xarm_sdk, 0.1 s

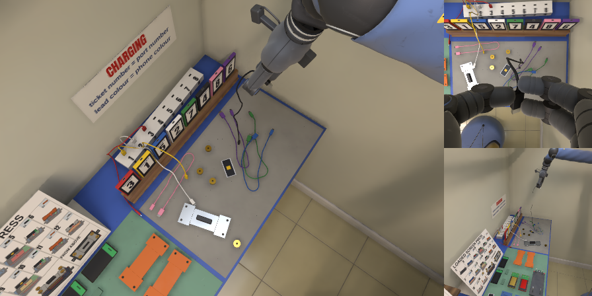R 267 -956 1343, 18 -18 -97, -77 -64 -2, 4, tips 0 -15 157, 15 9 160, -15 14 160. Base. Camera 427 -610 1880, -8 -35 -94, -98 19 1
arm.set_servo_cartesian([267.0, -955.6, 1342.8, -178.8, -14.7, -50.7])
arm.set_gripper_position(23)
arm.move_thumb(0.0, -14.8, 157.2)
arm.move_index(15.2, 8.9, 160.2)
arm.move_middle(-15.2, 14.5, 160.2)
base.move(0.0, 0.0, 0.0)

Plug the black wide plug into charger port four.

arm.set_servo_cartesian([272.4, -966.9, 1343.0, -180.0, -15.9, -47.2])
arm.set_gripper_position(0)
arm.move_thumb(0.0, -10.2, 155.3)
arm.move_index(15.2, 3.5, 157.2)
arm.move_middle(-15.2, 9.4, 157.6)
